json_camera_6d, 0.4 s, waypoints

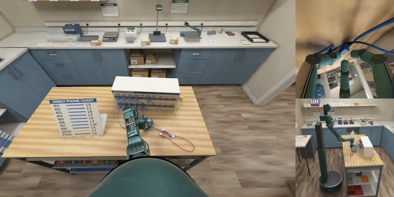R 17 182 887, 63 13 76, 21 -98 -1, 19, tips 0 -18 152, 20 12 153, -11 6 153. Base. Head 0 50. Camera 831, 0 -64 -77
{"arm": {"position": [0.017, 0.182, 0.887], "rotation": [-0.744, -0.170, 0.647, 0.215, -0.977, -0.010], "gripper": 0.019, "thumb": [0.000, -0.018, 0.152], "index": [0.020, 0.012, 0.153], "middle": [-0.011, 0.006, 0.153]}, "base": [0.000, 0.000, 0.000], "head": [0.000, 0.872]}

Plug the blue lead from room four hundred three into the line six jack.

{"arm": {"position": [0.018, 0.185, 0.893], "rotation": [-0.743, -0.160, 0.650, 0.214, -0.977, 0.004], "gripper": 0.019, "thumb": [0.000, -0.018, 0.153], "index": [0.020, 0.011, 0.153], "middle": [-0.010, 0.006, 0.152]}, "base": [0.000, 0.000, 0.000], "head": [0.001, 0.872]}
